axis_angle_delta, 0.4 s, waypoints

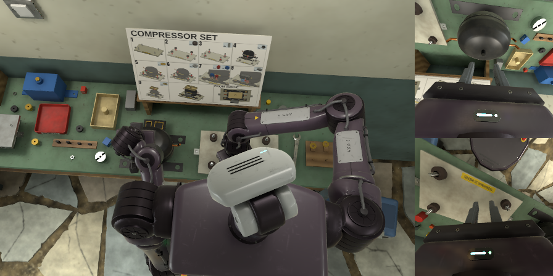R 327 8 79, 0 0 -100, -51 86 0, 24. L 359 311 211, 41 0 -91, 0 100 0, 44. Base. Camera -20 76 1339, 32 2 -95, 6 -100 0

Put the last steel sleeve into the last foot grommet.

right position: 1.3 -15.9 0.0; rotation: 0.01 0.01 -1.00 10.4
left position: 0.0 -0.1 0.0
base: 0.0 0.0 0.0
